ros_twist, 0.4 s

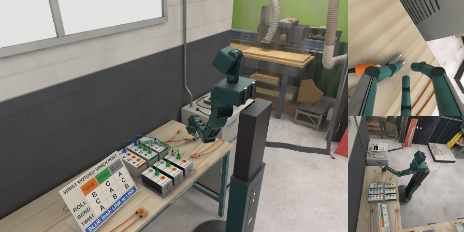R 483 -362 48, -10 -52 -85, -94 -24 26, 26, tips 0 -21 152, 18 11 153, -18 11 152. Base. Camera -559 1183 1252, 56 -67 -48, -78 -63 -2

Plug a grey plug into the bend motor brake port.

twist: {linear: {x: 0.000, y: 0.007, z: -0.023}, angular: {x: -0.01, y: 0.02, z: 0.02}}
gripper: {position: 0.026}
thumb: {thumb_x: 0.000, thumb_y: 0.000, thumb_z: 0.000}
index: {index_x: 0.000, index_y: 0.000, index_z: 0.000}
middle: {middle_x: 0.000, middle_y: 0.000, middle_z: 0.000}
cmd_vel: {linear: {x: 0.000, y: 0.000}, angular: {z: 0.000}}
